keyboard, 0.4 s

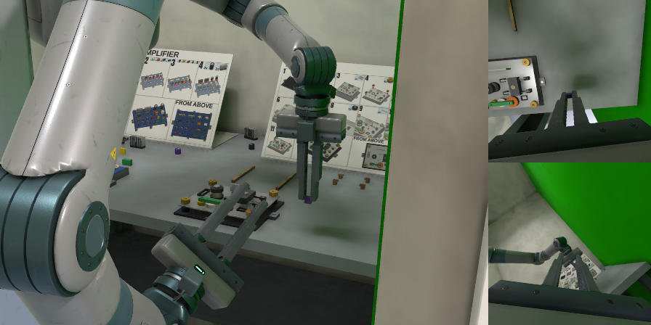R 13 343 850, 54 -46 71, 72 69 -10, 30. L 134 430 1102, 1 100 0, 93 -1 -36, 13. Base. Camera 512, 0 31 95, 100 -1 0

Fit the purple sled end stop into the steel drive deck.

L> a88 f3 w22 e2 x13
